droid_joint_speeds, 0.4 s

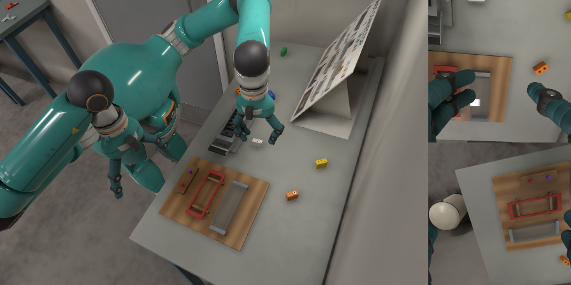R joints 132 83 -60 110 127 -115 -21, 372 -233 260, 0 0 -100, 0 100 0, 126, tips 0 -75 146, 12 74 147, -12 74 147. L joints 143 44 -92 76 -59 90 72, 526 17 190, 5 -4 -100, 98 19 4, 53, tips 0 37 145, 12 -33 147, -12 -33 147. Torso joints 406. Base. Camera 785 -373 793, -45 42 -79, 80 58 -15

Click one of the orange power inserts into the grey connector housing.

[0.00, 0.00, 0.00, 0.00, 0.00, 0.00, 0.00, 0.00, 0.000, 0.000, 0.000, 0.000, 0.000, 0.000, 0.000, 0.000, 0.000, -0.13, -0.29, -0.17, -0.59, -0.01, -0.11, 0.67, 0.59, 0.000, -0.001, 0.001, 0.000, -0.007, 0.003, 0.000, -0.007, 0.003, -0.001, 0.000, 0.000, 0.000]
